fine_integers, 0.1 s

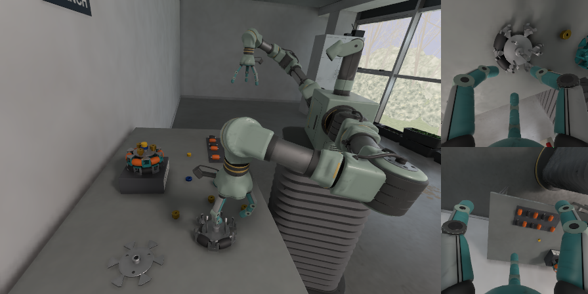R 450 -370 366, 0 0 -100, 0 100 0, 142, tips 0 -82 147, 71 41 147, -71 41 147. L 386 507 124, 6 -18 -98, 53 -83 18, 62, tips 0 39 147, 34 -19 147, -33 -19 147. Base. Camera 343 962 513, 15 -90 -41, -98 -20 7
44983,-36982,36557,-10,31400,-19,14210,0,-8183,14668,7070,4081,14674,-7071,4080,14674,38563,50722,12353,28362,8256,130,6176,0,3916,14674,3372,-1945,14699,-3335,-1936,14652,0,0,0

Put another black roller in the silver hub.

45067,-37010,36560,1,31396,-65,14210,0,-8180,14669,7067,4080,14675,-7068,4078,14675,39656,43634,13615,28660,7921,103,6230,0,3900,14673,3379,-1957,14694,-3320,-1901,14705,10,-1,-5
